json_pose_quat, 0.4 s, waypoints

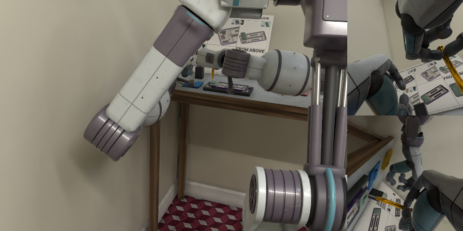R 595 259 946, 98 -17 -14, 19 98 11, 0, tips 24 46 133, 27 68 135, 9 56 79. L 671 354 903, 88 -31 -36, -41 -10 -91, 3, tips 24 -41 133, 27 -75 135, 9 -54 93. Base. Camera -817 214 1254, 92 13 -37, 15 -99 3
{"right": {"position": [0.595, 0.259, 0.946], "rotation": [0.657, 0.107, 0.746, -0.020], "gripper": 0.000, "thumb": [0.024, 0.046, 0.133], "index": [0.027, 0.068, 0.135], "middle": [0.009, 0.056, 0.079]}, "left": {"position": [0.671, 0.354, 0.903], "rotation": [0.270, -0.552, 0.613, -0.496], "gripper": 0.003, "thumb": [0.024, -0.041, 0.133], "index": [0.027, -0.075, 0.135], "middle": [0.009, -0.054, 0.093]}, "base": [0.000, 0.000, 0.000]}

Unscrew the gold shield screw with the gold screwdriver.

{"right": {"position": [0.595, 0.260, 0.944], "rotation": [0.655, 0.095, 0.749, -0.007], "thumb": [0.025, 0.049, 0.131], "index": [0.028, 0.064, 0.132], "middle": [0.009, 0.055, 0.080]}, "left": {"thumb": [0.024, -0.042, 0.132], "middle": [0.009, -0.054, 0.092]}}
